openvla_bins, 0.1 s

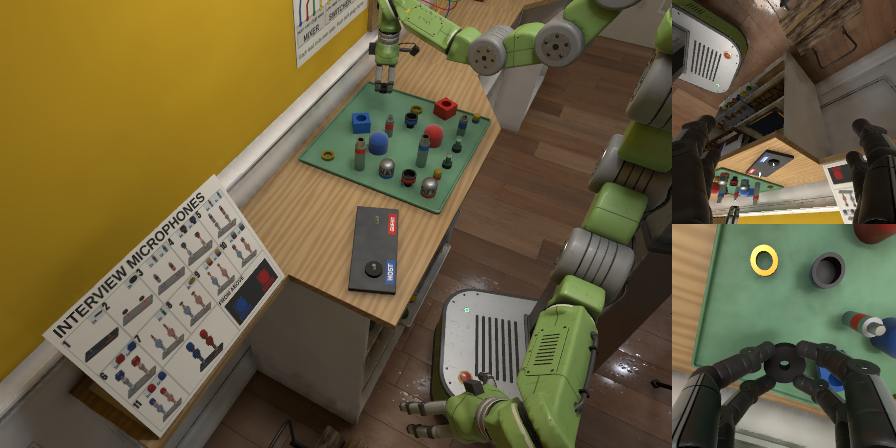R 146 -424 1467, -1 65 76, -11 76 -64, 19, tips 19 -15 145, 18 19 146, -18 16 146, -18 -16 146. L 190 299 802, -18 21 96, -94 26 -23, 126, tips 18 74 147, 18 -74 147, -18 -74 147, -18 74 147. Base. Camera 946, 0 -65 -76

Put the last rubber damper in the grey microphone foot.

127 138 115 128 128 128 7 128 128 128 128 128 128 128 128 128 128 128 128 128 128 128 128 128 128 255 128 128 128 128 128 128 128 128 128 128 128 128 128 128 128
